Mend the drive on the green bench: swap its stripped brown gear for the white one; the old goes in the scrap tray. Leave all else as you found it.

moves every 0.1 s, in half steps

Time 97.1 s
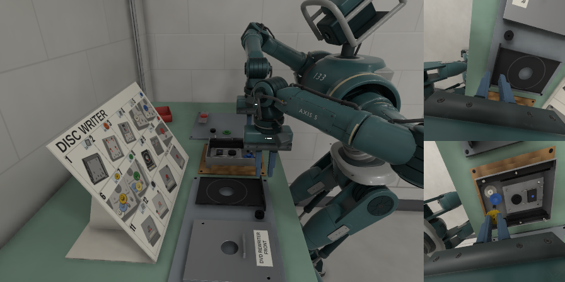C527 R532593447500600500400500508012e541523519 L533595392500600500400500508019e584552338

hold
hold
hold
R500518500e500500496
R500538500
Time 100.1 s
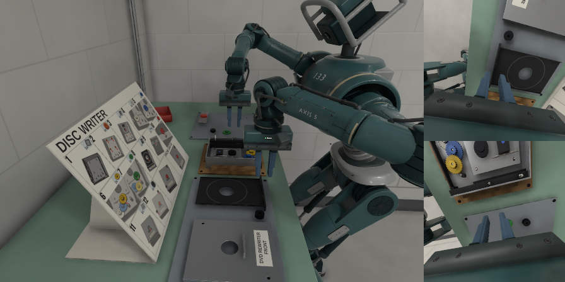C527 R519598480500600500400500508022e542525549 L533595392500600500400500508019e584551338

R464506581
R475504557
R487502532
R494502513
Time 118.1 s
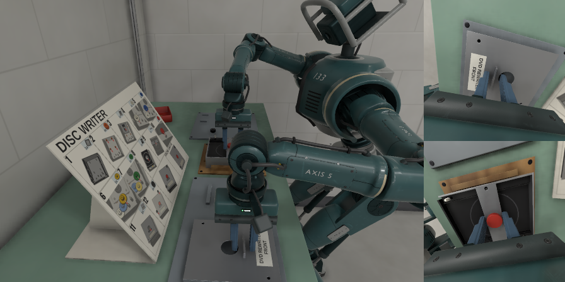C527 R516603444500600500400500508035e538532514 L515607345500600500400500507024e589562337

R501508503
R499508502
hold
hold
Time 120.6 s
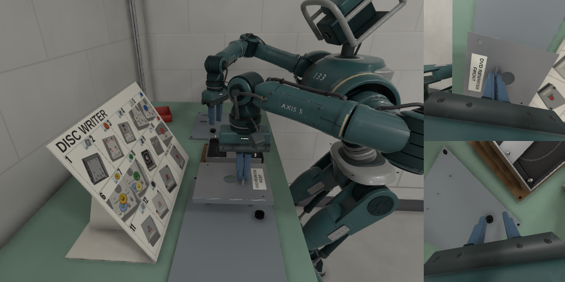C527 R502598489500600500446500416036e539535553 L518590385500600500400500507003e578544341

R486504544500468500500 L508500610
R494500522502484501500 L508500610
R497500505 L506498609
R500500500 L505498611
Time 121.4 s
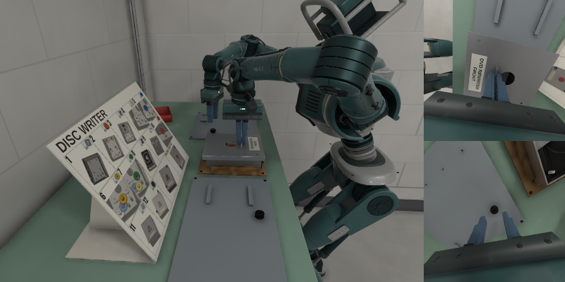C527 R500599495500600500458500409036e541536557 L522590431500600499400500508003e554520365

L505508588
L502518556
L500528524
L498520504
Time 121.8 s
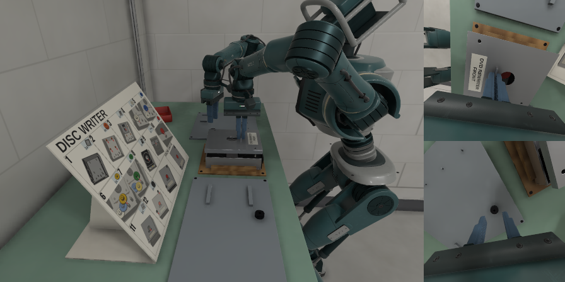C527 R500599495500600500458500409036e541536557 L523594444500600500400500508003e547517375

hold
hold
hold
hold
L502506501
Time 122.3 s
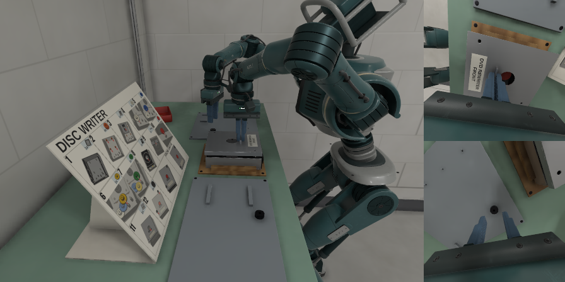C527 R500599495500600500458500409036e541536557 L523595444500600500400500508003e546518375

L503514499
L503518499
L502516501
L500518500
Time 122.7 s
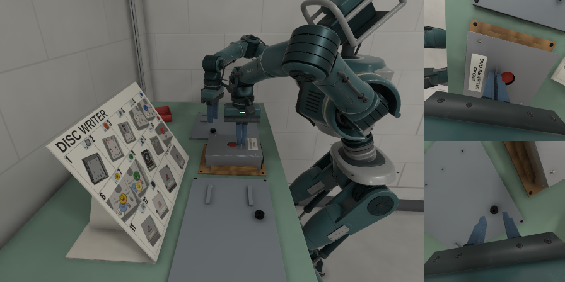C527 R500599495500600500458500409036e541536557 L523599444500600500400500508003e545518376

L500516500
L500508500
hold
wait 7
L503502499
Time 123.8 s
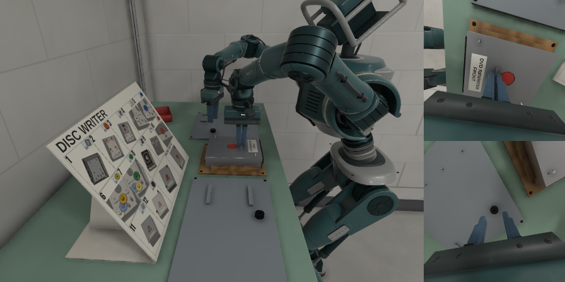C527 R500599495500600500458500409036e541536557 L523600444500600500400500508003e545519376

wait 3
L500500500
hold
L498502499
hold
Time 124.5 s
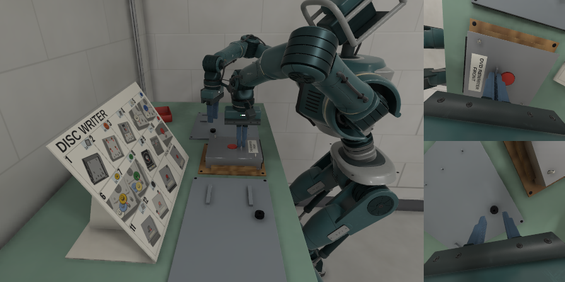C527 R500599495500600500458500409036e541536557 L524601443500600501400500508003e545519376

hold
L500502500498500499521
hold
hold
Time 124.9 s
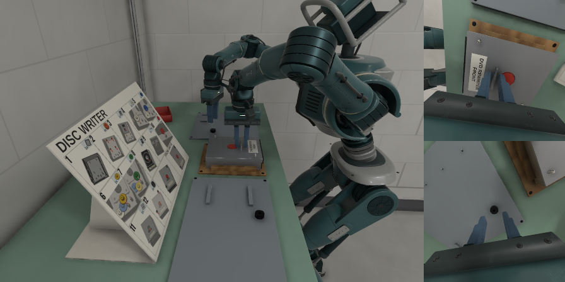C527 R500599495500600500458500409036e541536557 L524601443500600500400500508018e545519376

hold
L500496500
L500482500
L499466497500498500511
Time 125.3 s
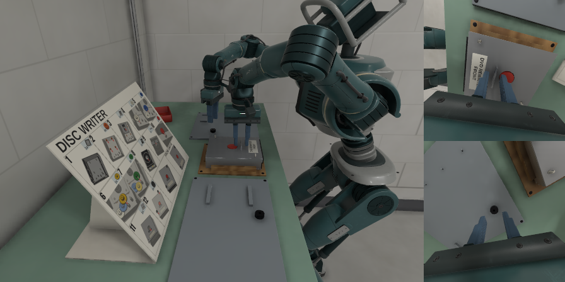C527 R500599495500600500458500409036e541536557 L524599443500600500400500508024e545519376

L500460480500490500500
L503464457500480500500e534502456
L506482430500466500500
L507500410500456500500
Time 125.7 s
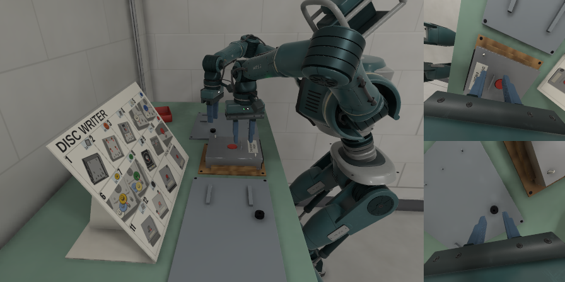C527 R500599495500600500458500409036e541536557 L524593432500600500401500489035e552519368

L507510400500452500500
L508510398500450500500
L508508398498450499500
L507508400498452499500e567564437
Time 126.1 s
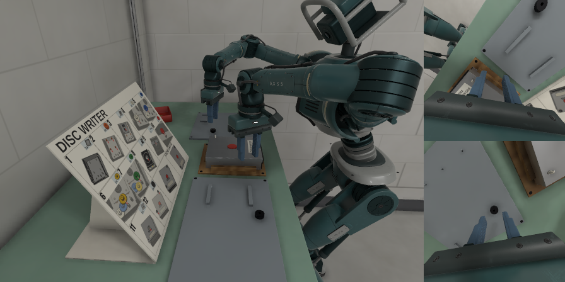C527 R500599495500600500458500409036e541536558 L525594411500600501411500455035e567527351

L506510399498452499500e567576443
L506510397498450499500e568584450
L506508397498450499500
L506508399498452499500
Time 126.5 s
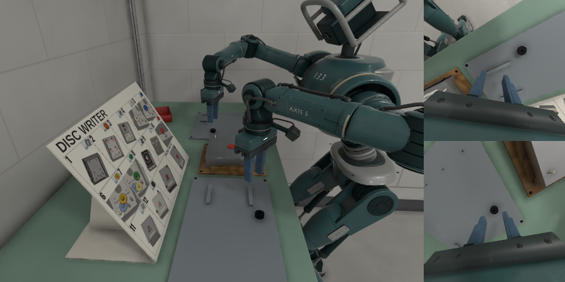C527 R500599495500600500458500409036e541537558 L526596389500600501433501426035e581546340

L506510403498454499500
L506508412496458498500
L504506431496466498500
L502504454498478499500
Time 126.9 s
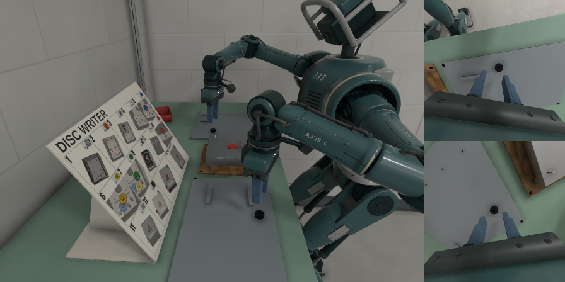C527 R500599495500600500458500409036e541536558 L527598373500600501456501410035e590564337

L502502477498488499500
hold
L501498498
hold
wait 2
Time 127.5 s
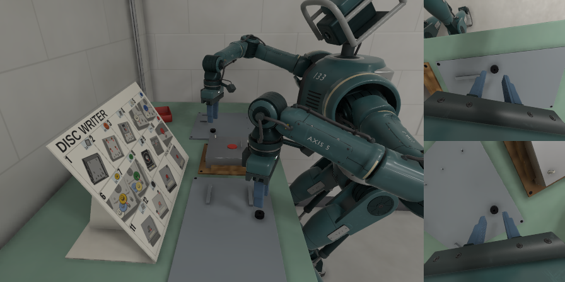C527 R500599495500600500458500409036e541536557 L528598371501600500459500409035e591566337

R500520500 L500520500
R500540500 L500540500
R500548500 L500548500
R500544500 L501544498499500502500
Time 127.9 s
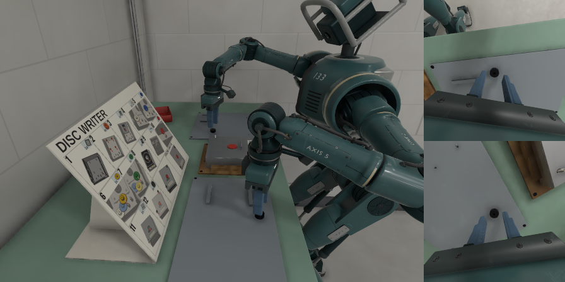C527 R500605495500600500458500409036e540540558 L527604371501600500459500409035e592569338

R500536500e496512498 L501536498
R500528500e496508498 L500528500e507504499
R500514500e498504499 L500514500
Re500500500 L500504500
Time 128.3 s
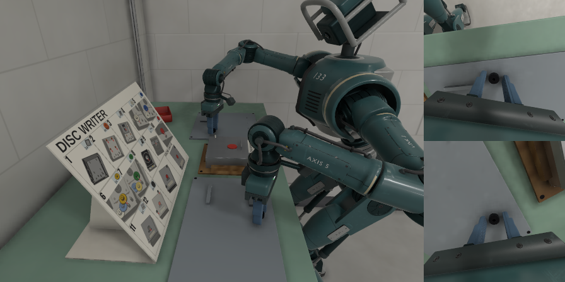C527 R500611495500600500458500409036e539542557 L528610371500600500459500409035e593571338

hold
hold
R500498500498500499477 L500500500500500500477
hold
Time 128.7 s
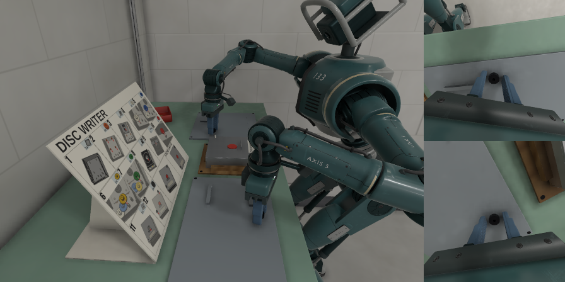C527 R501611495500600500458500409035e539542557 L527610371500600500459500409030e593571338

R500500500500500500500
hold
hold
hold
R500498500 L500496500
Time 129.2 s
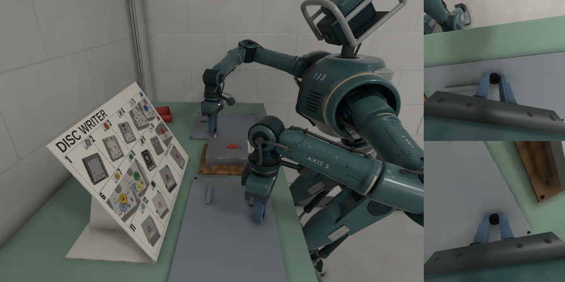C527 R501611495500600500458500409020e539542557 L527610371500600500459500409021e593571338

R500484500500500500490 L500482500
R500464500 L500462500
R500444500 L500440500
R500434500 L499428502500498500500
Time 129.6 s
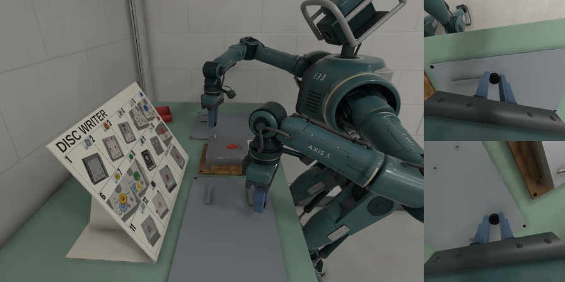C527 R500603495500600500458500409020e540539558 L528601371500600500459500409021e592569337

R501434494500494500500 L501436512500488500500
R501444485500486500500 L502450525501476498500
R502462463500462500500 L503470550501452498500
R502482444501440498500 L503488570500432500500
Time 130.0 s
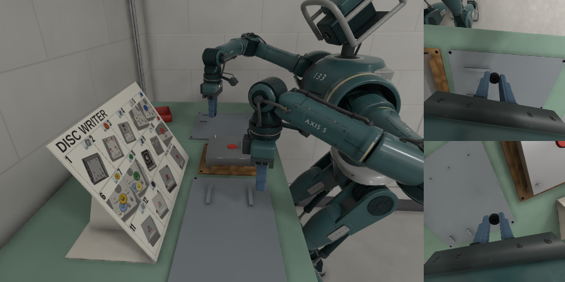C527 R501592490500600500477500403020e540534555 L528592379500600500484500401020e588559337

R504494431503426499500e481504442 L505496580500422500500
R503496428500426500500e483502441 L506498580500422500500
R505496427499424502500 L508498581500420500500
R505496429499424502500 L508498581502420501500e461432526
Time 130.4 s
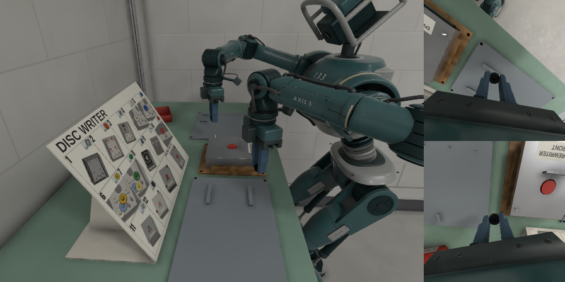C527 R501591475500600500531500405020e536535542 L530591395500600499540499408020e582543340

R503496433500428500500 L506498582502418501500
R502496439500436500500 L506498582502420501500
R503498455500452500500 L506498582502420501500
R503498470499468502500 L506498582502420501500
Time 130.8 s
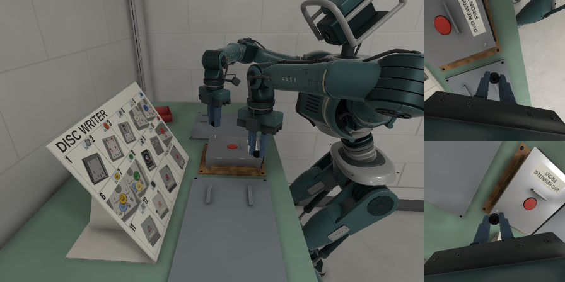C527 R502590463501600500567500426020e534538531 L531591413500600499584499446020e573527349

R501500485499484502500 L506496578502426501500e458436556
L504498571502432501500e463446555
L503498554502446501500e473460547
L502500538502464501500
